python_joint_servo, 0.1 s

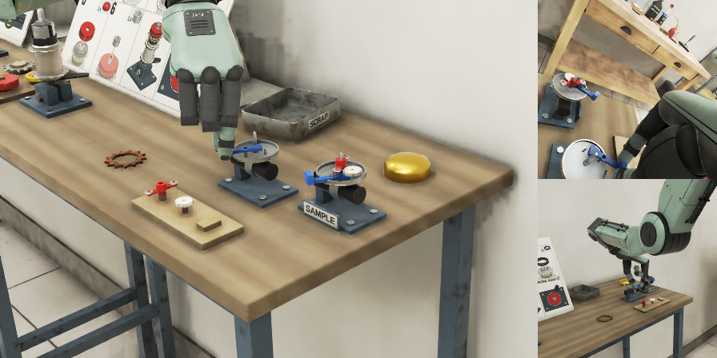R joints 21 28 67 -40 -109 102, 519 -318 76, -8 -4 -100, -67 -73 9, 0, tips 20 44 148, 22 69 150, 8 54 76, -14 51 68. Torso joints 737. Camera -194 -957 484, 70 56 -43, 61 -79 -5
arm.servo_j([0.371, 0.481, 1.162, -0.703, -1.895, 1.788])
arm.gripper.move(0.000)
arm.move_thumb(0.020, 0.044, 0.148)
arm.move_index(0.022, 0.069, 0.150)
arm.move_middle(0.008, 0.054, 0.076)
arm.move_ring(-0.014, 0.051, 0.068)
torso.move(0.737)

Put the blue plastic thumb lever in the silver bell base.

arm.servo_j([0.372, 0.480, 1.158, -0.702, -1.892, 1.791])
arm.move_thumb(0.021, 0.053, 0.146)
arm.move_index(0.023, 0.060, 0.147)
arm.move_middle(0.008, 0.053, 0.077)
